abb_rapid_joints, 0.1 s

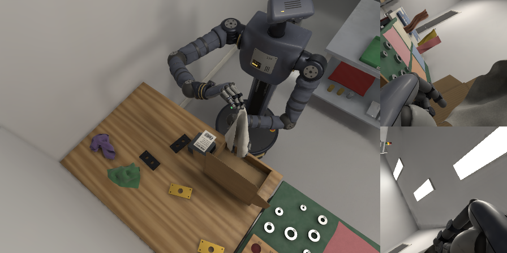R joints 87 25 -61 82 -6 37 74, 541 79 591, 24 96 -17, -45 27 85, 0, tips 13 43 124, 20 48 125, 4 49 127, -13 47 121, -27 49 110. L joints 22 7 -53 95 100 96 -6, 563 129 220, 97 10 24, 10 -99 0, 22, tips 15 -21 124, 15 -72 125, 6 -44 75, -10 -40 66, -21 -39 60. Torso joints 729. Base. Camera 1016 226 1386, -34 -29 -89, -56 82 -5
T_ROB_R: MoveAbsJ [87.1,25.2,-60.8,81.9,-6.1,37.1,74.5], vmax, fine, tool0;
T_ROB_R: g_MoveTo 0.0;
T_ROB_R: Set_thumb [12.5,42.8,124.4];
T_ROB_R: Set_index [20.2,48.0,124.8];
T_ROB_R: Set_middle [4.3,49.0,126.6];
T_ROB_R: Set_ring [-12.6,47.1,121.2];
T_ROB_R: Set_little [-27.5,49.0,109.6];
T_ROB_L: MoveAbsJ [22.3,7.4,-52.6,95.3,99.8,95.8,-5.5], vmax, fine, tool0;
T_ROB_L: g_MoveTo 21.8;
T_ROB_L: Set_thumb [15.1,-21.3,124.3];
T_ROB_L: Set_index [15.1,-72.4,125.2];
T_ROB_L: Set_middle [6.1,-43.8,74.5];
T_ROB_L: Set_ring [-10.0,-40.3,66.3];
T_ROB_L: Set_little [-21.0,-39.3,59.7];
Set_torso [729.2];
Set_base [0.0,0.0,0.0];

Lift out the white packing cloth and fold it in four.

T_ROB_R: g_MoveTo 0.1;
T_ROB_R: Set_thumb [17.2,60.4,117.5];
T_ROB_R: Set_index [19.5,38.2,121.7];
T_ROB_R: Set_middle [4.8,41.3,122.3];
T_ROB_R: Set_little [-27.4,49.0,109.5];
T_ROB_L: MoveAbsJ [22.3,7.4,-52.6,95.6,99.8,95.8,-5.8], vmax, fine, tool0;
T_ROB_L: g_MoveTo 22.1;
T_ROB_L: Set_thumb [15.1,-20.9,124.3];
T_ROB_L: Set_index [14.9,-72.5,125.2];
T_ROB_L: Set_middle [6.1,-43.8,74.6];
T_ROB_L: Set_ring [-10.1,-40.6,66.3];
T_ROB_L: Set_little [-21.1,-39.3,59.2];
